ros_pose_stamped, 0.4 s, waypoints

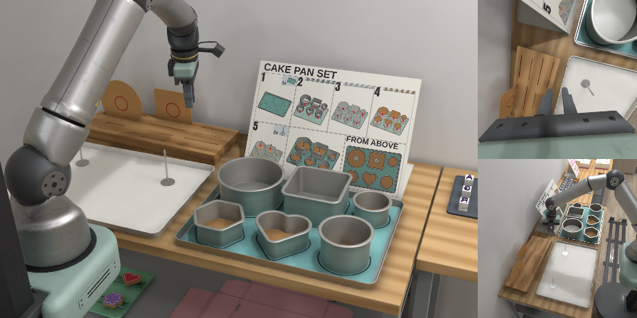R 627 -21 1033, 8 1 -100, -95 -29 -8, 18. Base. Camera -776 -733 1736, 81 33 -49, 36 -93 -3
pose: {position: {x: 0.6269, y: -0.0209, z: 1.0331}, orientation: {x: -0.802, y: 0.596, z: -0.027, w: 0.028}}
gripper: {position: 0.0182}
base: {forward: 0.0000, left: 0.0000, turn_left: 0.000}

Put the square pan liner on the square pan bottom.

pose: {position: {x: 0.7365, y: 0.0898, z: 1.0309}, orientation: {x: -0.701, y: 0.709, z: -0.055, w: 0.056}}
base: {forward: 0.0000, left: 0.0001, turn_left: 0.000}
